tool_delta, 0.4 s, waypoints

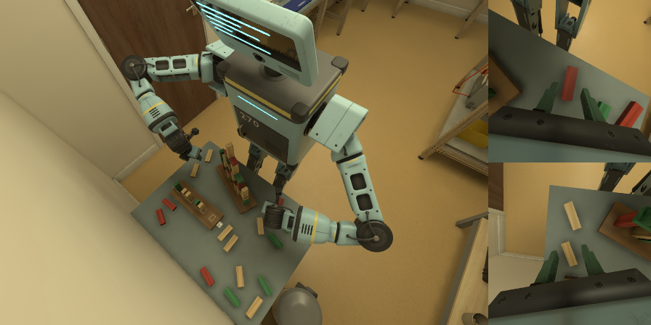R -262 898 548, 9 97 23, 94 -1 -34, 44. L 127 962 318, 21 86 46, 91 0 -41, 44. Base. Camera 1009, -2 87 50, 100 3 0

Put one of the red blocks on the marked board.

R500500500 L486500527500500500500 B500500500
